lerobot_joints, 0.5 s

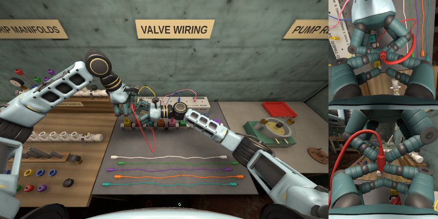R joints 44 20 -62 87 133 -39 3, 451 149 202, -5 100 1, 100 5 4, 5, tips 19 -13 108, 19 8 102, -19 5 107, -19 -4 106. L joints 75 48 -62 108 93 -96 48, 451 143 220, -1 -25 -97, -98 17 -4, 10, tips 19 13 110, 19 -13 109, -19 -12 109, -19 13 109. Torso joints 693. Base. Head 0 49. Camera 132 1 590, 66 0 -75, 0 -100 0
{"right_j1.pos": 44.2, "right_j2.pos": 20.1, "right_j3.pos": -62.3, "right_j4.pos": 86.8, "right_j5.pos": 133.4, "right_j6.pos": -38.7, "right_j7.pos": 3.1, "right_grip.pos": 4, "right_thumb_x.pos": 18.6, "right_thumb_y.pos": -13.1, "right_thumb_z.pos": 108.3, "right_index_x.pos": 18.6, "right_index_y.pos": 7.7, "right_index_z.pos": 101.6, "right_middle_x.pos": -18.6, "right_middle_y.pos": 4.6, "right_middle_z.pos": 106.5, "right_ring_x.pos": -18.6, "right_ring_y.pos": -4.2, "right_ring_z.pos": 106.4, "left_j1.pos": 74.9, "left_j2.pos": 48.4, "left_j3.pos": -62.4, "left_j4.pos": 108.4, "left_j5.pos": 93.4, "left_j6.pos": -96.3, "left_j7.pos": 48.4, "left_grip.pos": 9, "left_thumb_x.pos": 18.5, "left_thumb_y.pos": 12.5, "left_thumb_z.pos": 109.9, "left_index_x.pos": 18.6, "left_index_y.pos": -13.4, "left_index_z.pos": 109.3, "left_middle_x.pos": -18.6, "left_middle_y.pos": -12.5, "left_middle_z.pos": 109.3, "left_ring_x.pos": -18.6, "left_ring_y.pos": 13.1, "left_ring_z.pos": 109.1, "t1.pos": 692.6, "forward.pos": 0.0, "left.pos": 0.0, "turn_left.pos": 0.0, "pan.pos": -0.1, "tilt.pos": 48.7}

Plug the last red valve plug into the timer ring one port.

{"right_j1.pos": 44.3, "right_j2.pos": 20.1, "right_j3.pos": -62.3, "right_j4.pos": 86.9, "right_j5.pos": 133.4, "right_j6.pos": -38.7, "right_j7.pos": 3.1, "right_grip.pos": 0, "right_thumb_x.pos": 18.6, "right_thumb_y.pos": 3.8, "right_thumb_z.pos": 92.6, "right_index_x.pos": 18.6, "right_index_y.pos": -9.4, "right_index_z.pos": 88.9, "right_middle_x.pos": -18.6, "right_middle_y.pos": -15.7, "right_middle_z.pos": 82.5, "right_ring_x.pos": -18.6, "right_ring_y.pos": 16.2, "right_ring_z.pos": 82.4, "left_j1.pos": 74.9, "left_j2.pos": 48.4, "left_j3.pos": -62.4, "left_j4.pos": 108.4, "left_j5.pos": 93.4, "left_j6.pos": -96.3, "left_j7.pos": 48.5, "left_grip.pos": 8, "left_thumb_x.pos": 18.5, "left_thumb_y.pos": 11.2, "left_thumb_z.pos": 107.7, "left_index_x.pos": 18.6, "left_index_y.pos": -10.7, "left_index_z.pos": 107.5, "left_middle_x.pos": -18.6, "left_middle_y.pos": -2.8, "left_middle_z.pos": 107.3, "left_ring_x.pos": -18.6, "left_ring_y.pos": 3.8, "left_ring_z.pos": 107.1, "t1.pos": 692.6, "forward.pos": -0.1, "left.pos": 0.0, "turn_left.pos": 0.0, "pan.pos": -0.1, "tilt.pos": 48.7}
